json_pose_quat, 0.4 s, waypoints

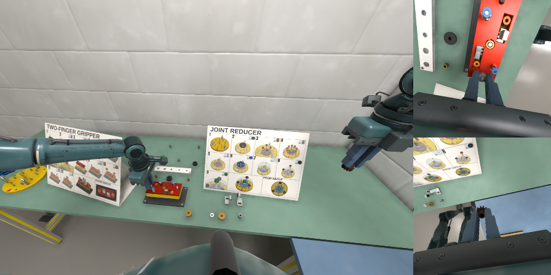R 390 -350 327, 0 -1 -100, 0 -100 1, 13. L 429 279 82, -1 0 -100, -100 0 1, 14. Base. Head 5 38. Camera 114 7 597, 78 7 -62, 9 -100 0
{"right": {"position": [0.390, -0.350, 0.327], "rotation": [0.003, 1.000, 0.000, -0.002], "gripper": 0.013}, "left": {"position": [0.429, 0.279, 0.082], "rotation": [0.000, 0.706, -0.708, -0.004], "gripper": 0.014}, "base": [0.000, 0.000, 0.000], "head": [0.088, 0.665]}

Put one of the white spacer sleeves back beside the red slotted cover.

{"right": {"position": [0.391, -0.349, 0.327], "gripper": 0.000}, "left": {"position": [0.429, 0.279, 0.078], "rotation": [0.001, 0.706, -0.709, -0.003], "gripper": 0.000}}
